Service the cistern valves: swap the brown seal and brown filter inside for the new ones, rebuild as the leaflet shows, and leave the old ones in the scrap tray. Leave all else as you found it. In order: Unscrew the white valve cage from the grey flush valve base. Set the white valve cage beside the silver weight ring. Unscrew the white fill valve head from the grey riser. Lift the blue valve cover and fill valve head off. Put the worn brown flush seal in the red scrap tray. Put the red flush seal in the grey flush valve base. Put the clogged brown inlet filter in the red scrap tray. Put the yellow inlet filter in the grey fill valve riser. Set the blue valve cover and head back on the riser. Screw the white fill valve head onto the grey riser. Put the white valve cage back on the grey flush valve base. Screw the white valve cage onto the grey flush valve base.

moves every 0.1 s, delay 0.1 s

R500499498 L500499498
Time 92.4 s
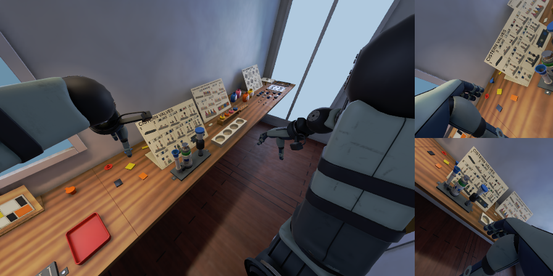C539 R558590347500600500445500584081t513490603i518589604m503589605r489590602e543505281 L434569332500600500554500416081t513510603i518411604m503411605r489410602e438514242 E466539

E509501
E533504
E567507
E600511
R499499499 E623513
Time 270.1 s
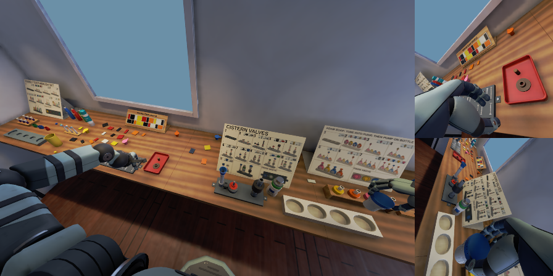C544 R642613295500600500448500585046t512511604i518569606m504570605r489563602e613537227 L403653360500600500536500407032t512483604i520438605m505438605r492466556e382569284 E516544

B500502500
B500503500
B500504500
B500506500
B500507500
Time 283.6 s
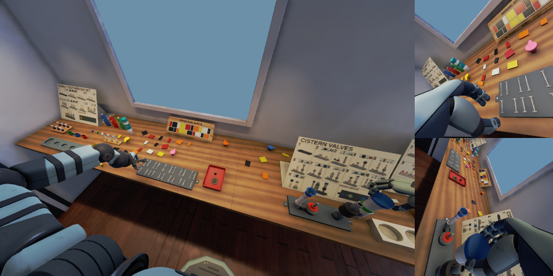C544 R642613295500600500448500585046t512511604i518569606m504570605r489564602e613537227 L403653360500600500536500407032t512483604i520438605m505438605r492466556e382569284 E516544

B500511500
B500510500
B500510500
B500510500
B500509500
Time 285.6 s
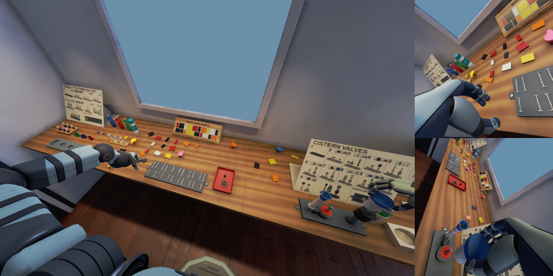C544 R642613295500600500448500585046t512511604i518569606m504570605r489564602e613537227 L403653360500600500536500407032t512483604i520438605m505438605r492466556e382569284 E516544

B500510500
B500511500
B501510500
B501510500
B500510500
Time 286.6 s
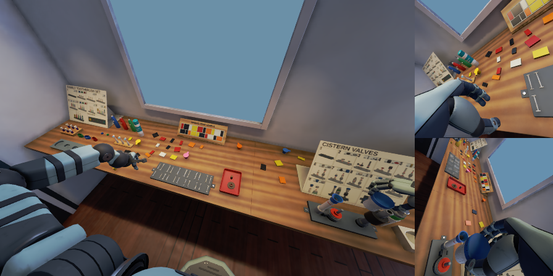C544 R642613295500600500448500585046t512511604i518569606m504570605r489564602e613537227 L403653360500600500536500407032t512483604i520438605m505438605r492466556e382569284 E516544

hold
hold
B500501500
B500504500
Rt501520496r500500501 B500506500
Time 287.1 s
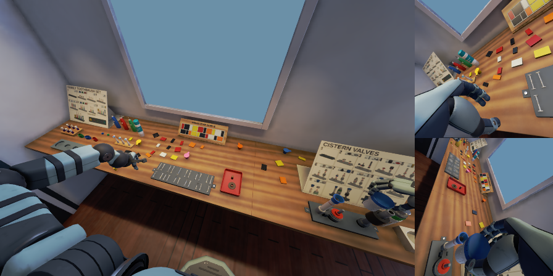C544 R642614295500600500448500585046t512511604i518569606m504570605r489564602e612537227 L402653360500600500536500407032t512483604i520438605m505438605r492466556e382569284 E516544

B500508500
B500510500
Ri499489499r500498500 B500512500
B500513501
B500515501
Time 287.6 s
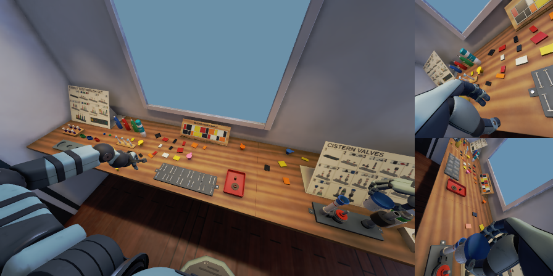C544 R642613295500600500448500585046t512511604i518569606m504570605r489564603e613537226 L403653360500600500536500407032t512483604i520438605m505438605r492466556e382569284 E516544

Rr500501500 B500516500
B500516500
B500517500
Rm501493499r501497499 B500517500
B500517500
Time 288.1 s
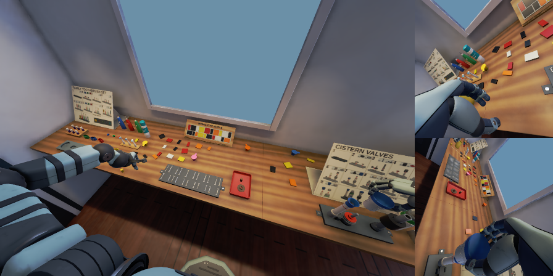C544 R642613295500600500448500585046t512511604i518569606m504570605r489564603e614537226 L403653360500600500536500407032t512483604i520438605m505438605r492466556e383569284 E516544

B500516500
B500516500
B500515500
B500514500
B500512500
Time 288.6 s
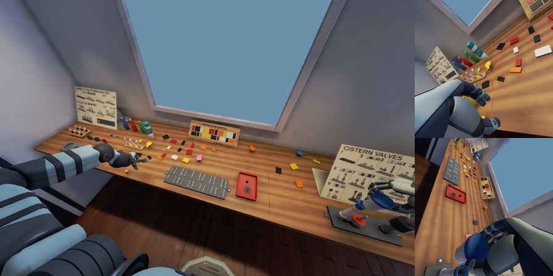C544 R642613295500600500448500585046t512511604i518569606m504570605r489563602e614537226 L403653360500600500536500407032t512483604i520438605m505438605r492466556e383569284 E516544

B500510500
B500507501
B500505500
B500503500
hold
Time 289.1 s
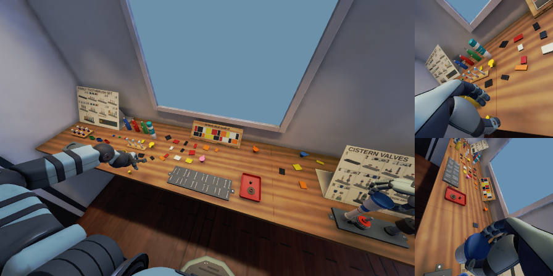C544 R642613295500600500448500585046t512511604i518569606m504570605r489563602e613537227 L403653360500600500536500407032t512483604i520438605m505438605r492466556e382569284 E516544

hold
L493501500
L484503503
L473506505
L465508506
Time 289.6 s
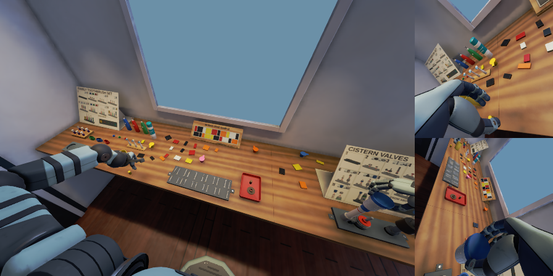C544 R642613295500600500448500585046t512511604i518569606m504570605r489563602e612537227 L398654361500600500536500407032t512483604i520438605m505438605r492466556e381570283 E516544

L459509507500501500500
L459509508
L469513507
L480517505
L491517502
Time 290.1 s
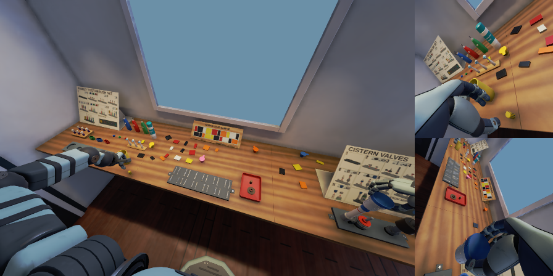C544 R642613295500600500448500585046t512511604i518569606m504570605r489563602e613537227 L380660365500600500535500406032t512483604i520438605m505438605r492466556e382571284 E516544

L498514499
L501508498
hold
hold
hold
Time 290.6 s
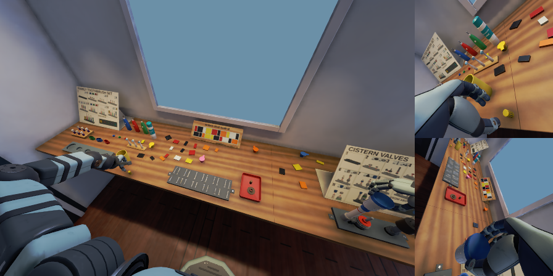C544 R642613295500600500448500585046t512511604i518569606m504570605r489563602e613537227 L379666366500600500535500406032t512483604i520438605m505438605r492466556e384571288 E516544

Rm500492499r500499500 L500507501
L500515502
L501521502
L501521501
L501519499
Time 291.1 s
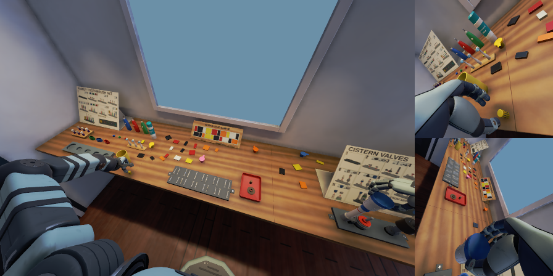C544 R642613295500600500448500585046t512511604i518569606m504570605r489563602e613537227 L379672367500600500535500406032t512483604i520438605m505438605r492466556e387572293 E516544

L501516497
L500511498
L499507498
L500503499
L500501499
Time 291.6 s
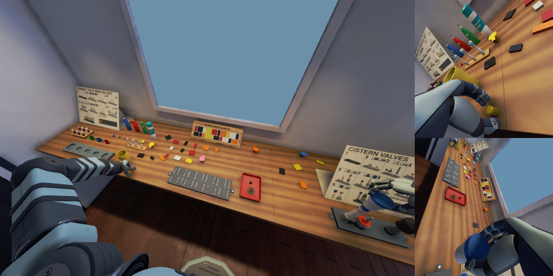C544 R642613295500600500448500585046t512511604i518569606m504570605r489563602e613537227 L379679366500600500535500406032t512483604i520438605m505438605r492466556e391576297 E516544

hold
Lt500498500i500501500m500502500
Lt500495500i500504500m500505500
hold
Lt500496500i500504500m500505500
Lt500496500i500504500m500505500
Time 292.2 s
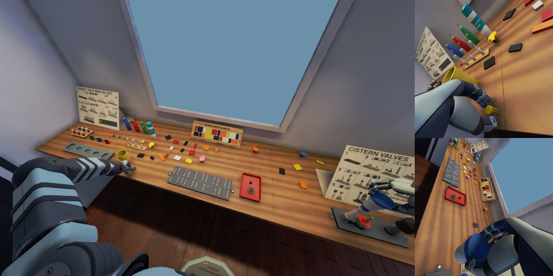C544 R642613295500600500448500585046t512511604i518569606m504570605r489563602e613537227 L379679366500600500535500406024t512479604i520442605m505443605r492466556e391576298 E516544

Lt500496500i500504500m500505500
Lt500496500i500504500m500505500
Lt500496500i500504500m500505500
Lt500496500i500504500m500505500
Lt500496500i500504500m500505500
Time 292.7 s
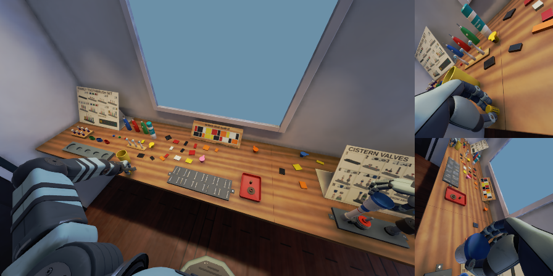C544 R642613295500600500448500585046t512511604i518569606m504570605r489563602e613537227 L379679366500600500535500406012t512473604i520448605m505450606r492466556e391576298 E516544

Li500505500m500506500
Lt500501500i500505500m500500499
Lt500496499i500501500m500502499
Lt501491497i500501499m500503498r500500499
L500499499t501489497m500504498r500500497
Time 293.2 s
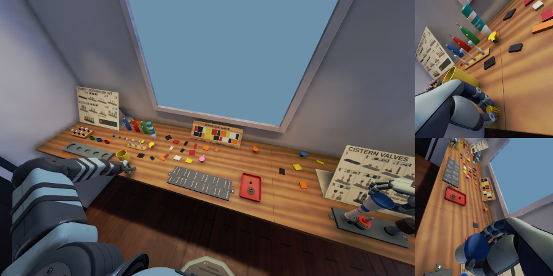C544 R642613295500600500448500585046t512511604i518569606m504570605r489563602e613537227 L379679366500600500535500406009t512473605i520451606m505452606r492466556e391576298 E516544

L500495499i499503498m500505498
L499490499
L499484498i499505499r500500498
L499479498r500500498
L499479498
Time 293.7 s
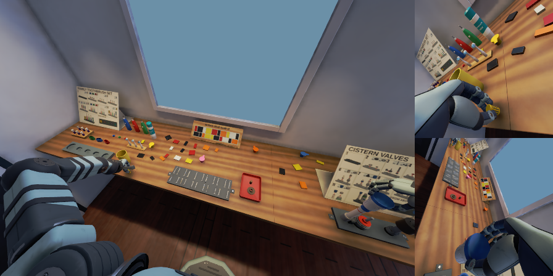C544 R642613295500600500448500585046t512511604i518569606m504570605r489563602e613537226 L379675366500600500535500407007t513471604i520450605m505453606r492466552e389574295 E516544

L500484499i499505498r500500498
L501491499t500491497m500505498r500500498
Lr500500498
Lr500499498
hold
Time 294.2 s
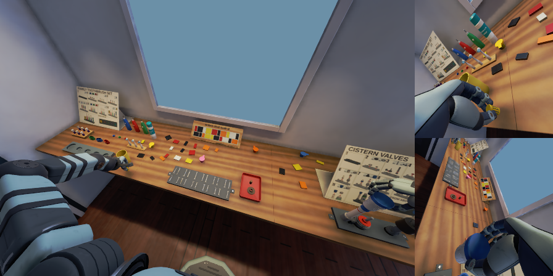C544 R642613295500600500448500585046t512511604i518569606m504570605r489563602e613537227 L379669366500600500535500406007t513471604i520451605m506453606r492466549e387571292 E516544

L500497499t500490497
L503490499500501500500m499506497r500499499
L507482498500503500500
Ri500489499r499499500 L515472498500504500500t500489497i499505498e489497482
L523465497500505500500
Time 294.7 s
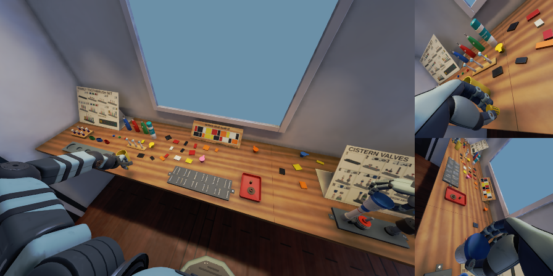C544 R642613295500600500448500585046t512511604i518569606m504570605r489563602e613537226 L381665366500600500533500406006t513471604i520451605m505453605r492464547e385570289 E516544

L531465496500508500500i499506498
L537470494500511500500t500489496
Rr500501500 L544477494500512500500
L549481494500512500500
Rt500519497m500493499r501498499 L551483494499511500500
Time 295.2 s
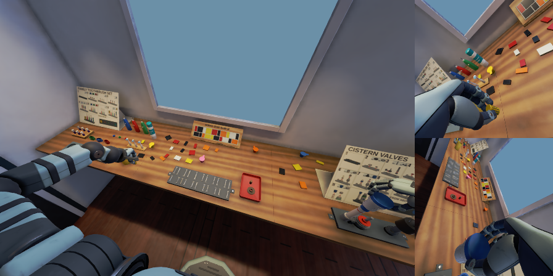C544 R642613295500600500448500585046t512511604i518569606m504570606r488564602e613537227 L401650364500600500516500401006t513470604i520451605m505453605r492464547e380571281 E516544

L551482494499511499500
Rt501519497r501498500 L550481494500512499500
Rm500492499 L548479494500512499500
L548479493500512500500
L550479492500512500500
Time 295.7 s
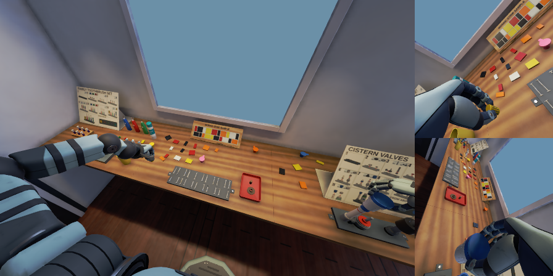C544 R642614295500600500448500585046t512511604i518569606m503570606r489563602e613537227 L427640361500600500495500400006t513470604i520451605m505453605r492464547e385562287 E516544

L551481491500511500500
L552481491500511499500
L551480492500512499500e526479519
L550479494500512500500e527480518
L545480494500511500500
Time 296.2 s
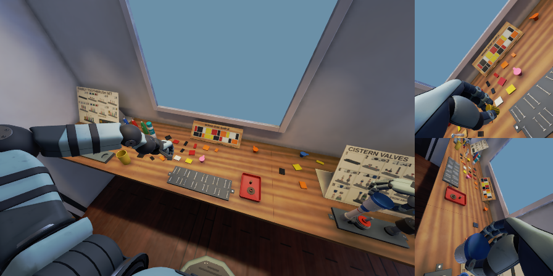C544 R642614295500600500448500585046t512511604i518569606m503570606r489563602e612537227 L454629357500600500474500403006t513470604i520451605m505453605r492464547e396549297 E516544

L539484494500509500500
L528488495500506499500
Rt502520496r500499500 L518493497500504499500
L508496499500503499500
hold
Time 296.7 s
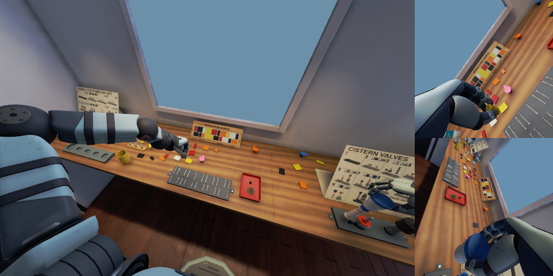C544 R642614295500600500448500585046t512511604i518569606m503570606r489563602e612537227 L470623355500600500462500407006t513470604i520451605m505453605r492464547e407541302 E516544

Rt502521496i499488498m501492498
hold
hold
Rr501500500
L498500499
Rt501520497i499489499
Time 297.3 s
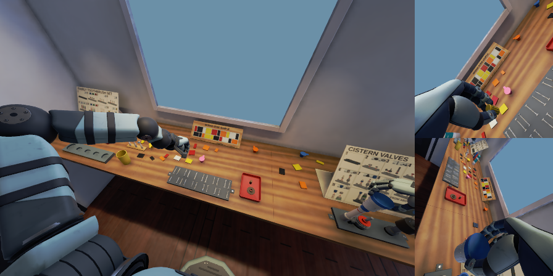C544 R642614295500600500448500585046t513511604i518569605m504570605r489563602e612537227 L471623355500600500462500408006t513470604i520451605m505453605r492464547e407541302 E516544

hold
hold
Rt501519497m500493499r499499500
Rt501520497 B500499500
Rt501521496 B500497500
Ri500488499m500492499r500501500 B500495500
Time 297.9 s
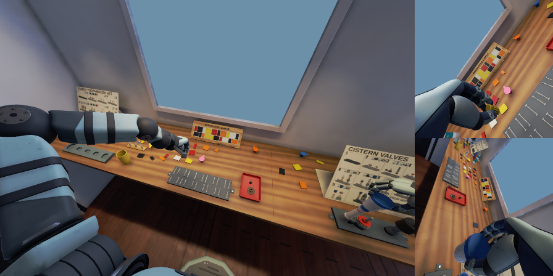C544 R642614295500600500448500585046t513511604i518569605m504570605r489563603e612537227 L470623355500600500462500408006t513470604i520451605m505453605r492464547e407541302 E516544

B500494500
Rt501522496 B500492500
Rt500521496r501497499 B500491500
B500490500
B500490499
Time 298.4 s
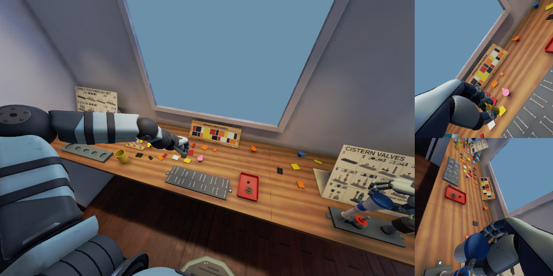C544 R642614295500600500448500585046t513511604i519569605m504570606r489564602e613537227 L470623355500600500462500408006t513470604i520451605m505453605r492464547e407541302 E516544

Rr500499500 B500490499
B500490500
Lt499489497i498507498m500505498 B500490500
B500490500
B500491500
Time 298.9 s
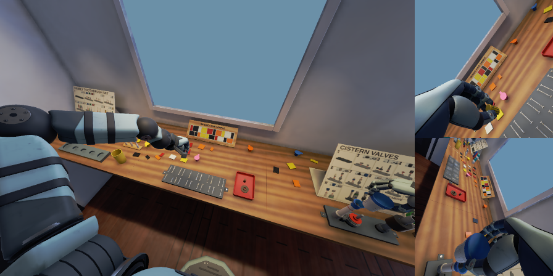C544 R642614295500600500448500585046t512511604i519569605m504570606r489563602e612537227 L470623355500600500462500408006t513470604i520451605m505453605r492464547e407541302 E516544

B500491500
B500493500
B500494500
B500496500
B500497500
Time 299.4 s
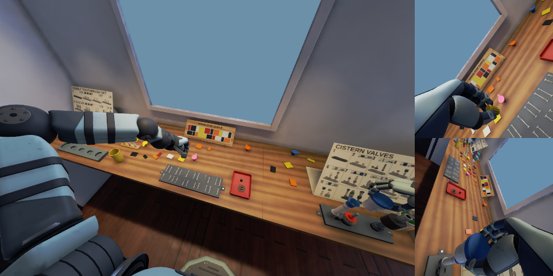C544 R642614295500600500448500585046t512511604i519569605m504570606r489563602e612537227 L470623355500600500462500408006t512470605i520451605m505453606r492464547e407541302 E516544

hold
B500496500
B500491499
B500483499
B500476500
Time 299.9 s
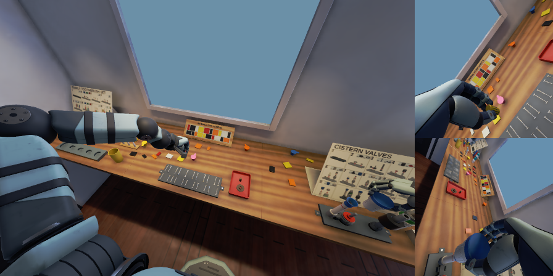C544 R643613295500600500448500585046t512511604i519569605m504570606r489563602e614537226 L471623355501600500462500408006t512471605i520451605m505453606r492464547e408541302 E516544

B500469500
B500464499
B500458499
B499453499
B499448499
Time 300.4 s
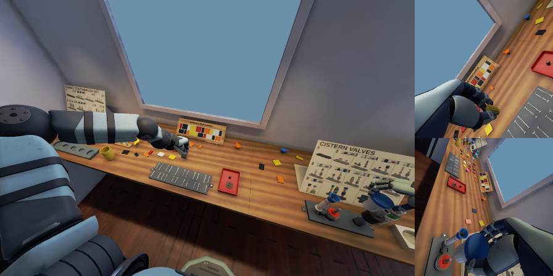C544 R642614295500600500448500585046t512511604i519569605m504570606r489563602e613537226 L471623355500600500461500408006t512470605i520451605m505453606r492464547e407541302 E516544

B500444499
B500440499
B500437499
B500435498
B500434498
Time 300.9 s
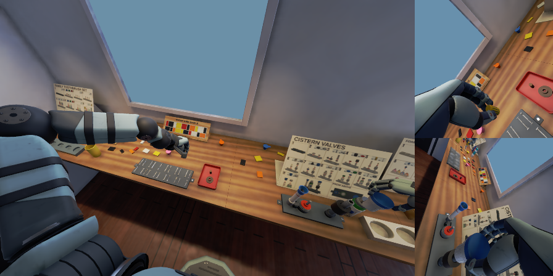C544 R642614295500600500448500585046t512511604i519569605m504570606r489563602e613537226 L470623355500600500462500408006t512470605i520451605m505453606r492464547e407541302 E516544

B499434499
B499434499
B500436499
B500438499
B500440499
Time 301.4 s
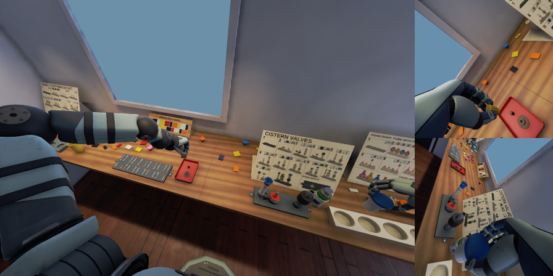C544 R642614295500600500448500585046t512511604i519569605m504570606r489563602e612537227 L470623355500600500462500408006t512470605i520451605m505453606r492464547e407541303 E516544

Rt502520496i498488498m501491498 B500443499
B500447499
B500451499
B500457499
B500463499
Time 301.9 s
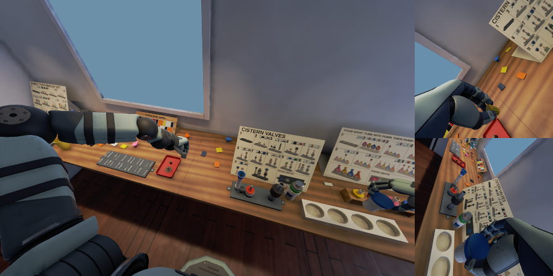C544 R642614295499600500448500585046t513511604i518569605m504570605r489563602e612537227 L470623355500600500462500408006t512470605i520451605m505453606r492464547e406541302 E516544

Ri499488499m501492499r501500500 B499469499
B499475499
B500482500
B500489500
hold
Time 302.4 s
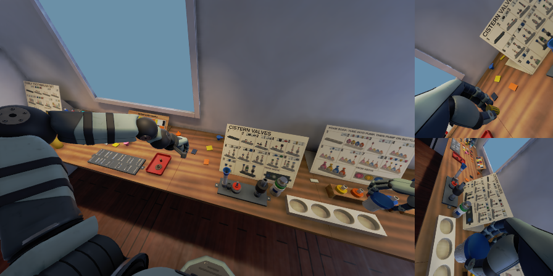C544 R642614295499600500448499585046t513511604i518569605m505570605r489563602e611537227 L470623356500600500462500408006t512470605i520451605m505453606r492464547e406542303 E516544

hold
L497500499
hold
hold
L502499498
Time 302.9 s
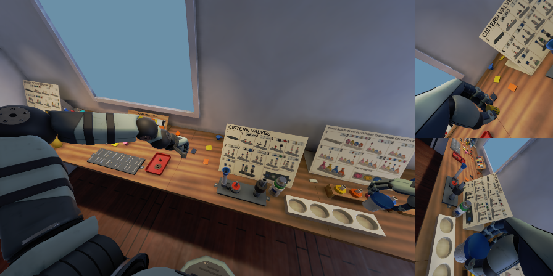C544 R642613295500600500448500585046t513511604i518569605m505570605r489563602e613537226 L470623355500600500462500408006t512470605i520451605m505453606r492464547e407541302 E516544

L508501497
L515502495500501500500
L528502491
L539500488500502500500
L547500486500502500500
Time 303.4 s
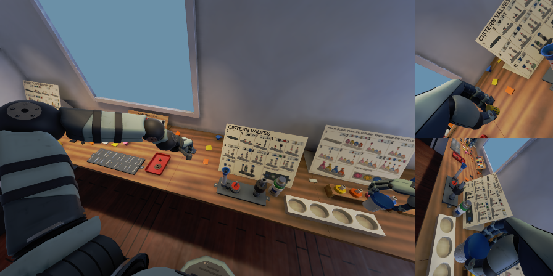C544 R642614295500600500448500585046t513511604i518569605m505570605r489563602e613537227 L477624353500600500461500408006t512471605i520451605m505453606r492464547e413539305 E516544

Rt500521496m500492498r500499500 L551500486500502500500
L552502486500502500500e550496513
L550503485500503500500e549501511
L548503485501503499500
L547502486501502499500
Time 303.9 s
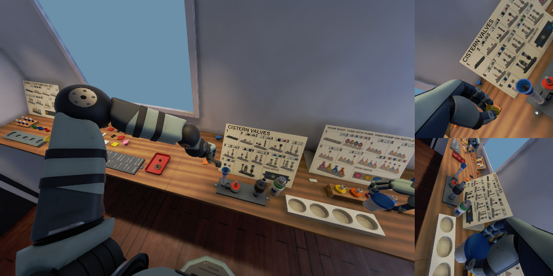C544 R642614295500600500448500585046t513511604i518569605m504570605r489563602e612537227 L503625346499600499457499410006t512470605i520451605m505453606r492464547e438536312 E516544

L548502485500502500500
L550501485500503500500
L551500487t501489496i498507497m500504498
L550499489500502500500
L550499487500502500500
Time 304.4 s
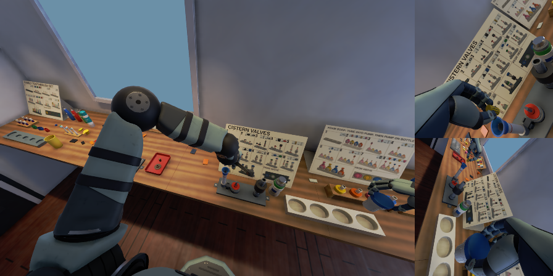C544 R642614295500600500448500585046t513511604i518569605m504570605r489563602e612537227 L530626339500600500453500412006t512471605i520451605m505453606r492464547e463537311 E516544

L549501485500503499500e543514489
L549502486e542518487
L546505488501502500500e541520485
L536510490501502500500
L523514492500502500500
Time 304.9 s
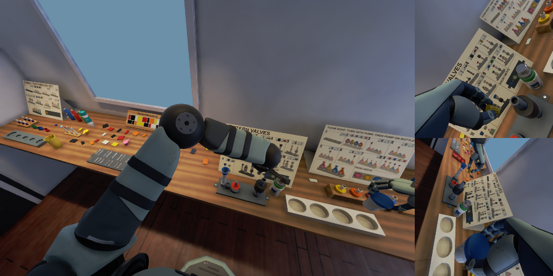C544 R642613295500600500448500585046t513511604i518569605m504570605r489563602e612537227 L556627332500600500450500413006t513470604i519451605m505453606r492464547e486543304 E516544

L510516496500501499500e512518499
L501514498e504518505
L498509499e501513505
Le502507502
hold
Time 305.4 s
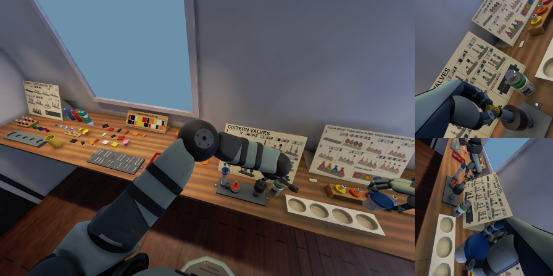C544 R642614295500600500448500585046t513511604i518569605m504570605r489563602e611537226 L563635330500600500448500414006t513470604i519451605m505453606r492464547e491552303 E516544

L499499498
hold
hold
L497499500
L497498500
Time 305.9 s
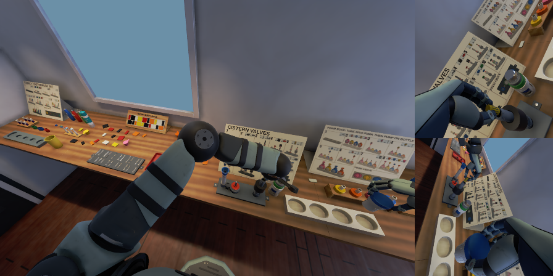C544 R642614295500600500448500585046t513511604i518569605m504570605r489563602e611537227 L563635330500600500448500414006t513470604i519451605m505453606r492464547e491552303 E516544

hold
hold
hold
L498501500
L497503501
L497504501
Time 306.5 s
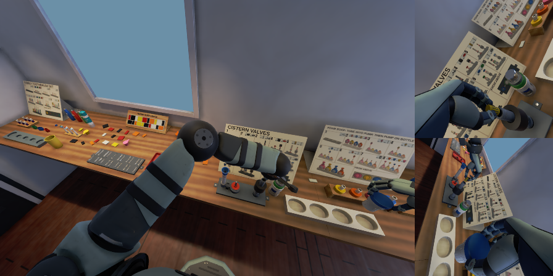C544 R642614295500600500448500585046t513511604i518569605m504570605r489563602e611537227 L563635331500600500448500414006t513470604i519451605m505453606r492464547e491552303 E516544

L497504501
L497502501
Ri500488499r500499500 Lt499489496i499507497
hold
hold
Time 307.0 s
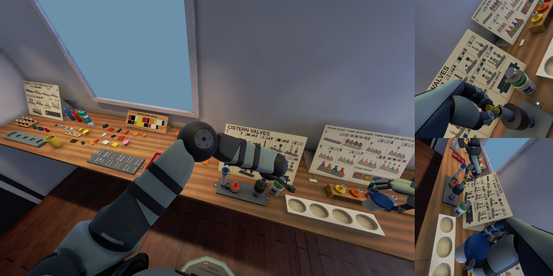C544 R642614295500600500448500585046t513511604i518569605m504570605r489563602e612537227 L562637331500600500448500414006t513470604i519451605m505453606r492464547e491553304 E516544

hold
L499501499
L499503499
L499504499
L498504499
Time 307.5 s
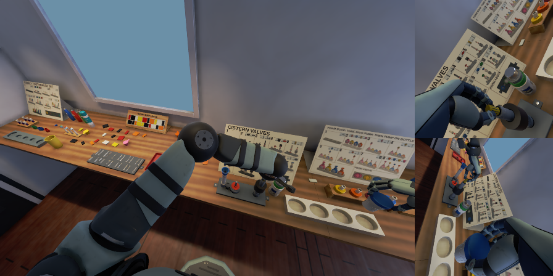C544 R642614295500600500448500585046t513511604i519569605m504570605r489563602e612537227 L562637331500600500448500414006t512470604i519451605m505453606r492464547e491553304 E516544

L498505499
L498505498
L499504498e503509501
L499504498e501510502
L499504499e501511503
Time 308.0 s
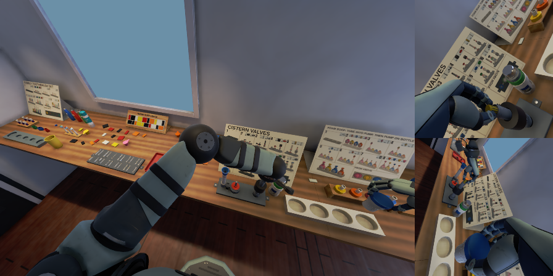C544 R642614295500600500448500585046t513511604i519569605m504570605r489563602e611537227 L562640331500600500448500414006t512470604i519451605m505452606r492464547e491555304 E516544

R498498499 L498503499e500509503
Lt501489497m500505498
hold
hold
Lt501494498i500503499m500502499
